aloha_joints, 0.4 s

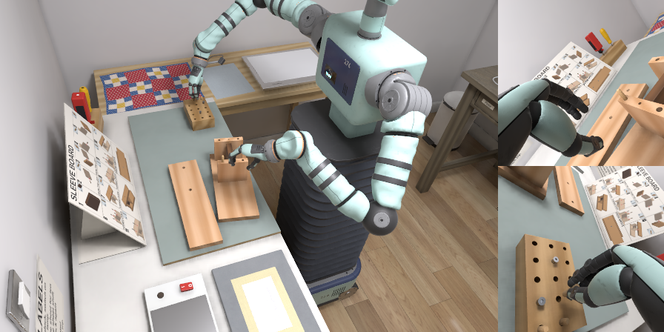R joints 35 88 -63 94 133 -36 -46, 416 -417 963, 0 0 -100, 71 70 0, 0, tips 13 35 105, 20 47 106, 6 46 105. L joints 22 40 -36 131 41 -73 58, 408 80 1042, 26 -25 -93, -83 44 -35, 36, tips 13 -15 105, 18 -64 106, 4 -64 105. Torso joints 372. Base. Camera 721 860 1867, -28 -65 -70, -93 35 5
[0.377, 0.692, -0.631, 2.288, 0.722, -1.281, 1.004, 0.45, 0.013, -0.015, 0.105, 0.018, -0.064, 0.106, 0.004, -0.064, 0.105, 0.618, 1.536, -1.098, 1.648, 2.316, -0.624, -0.798, 0.00, 0.013, 0.035, 0.105, 0.020, 0.047, 0.106, 0.006, 0.046, 0.105, 0.372, 0.000, 0.000, 0.000]

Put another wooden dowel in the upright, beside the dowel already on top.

[0.377, 0.692, -0.631, 2.287, 0.722, -1.281, 1.004, 0.45, 0.013, -0.014, 0.105, 0.018, -0.063, 0.106, 0.003, -0.064, 0.106, 0.735, 1.587, -1.175, 1.853, 2.060, -0.557, -0.476, 0.00, 0.014, 0.042, 0.101, 0.019, 0.043, 0.104, 0.005, 0.043, 0.103, 0.372, 0.000, 0.000, -0.001]
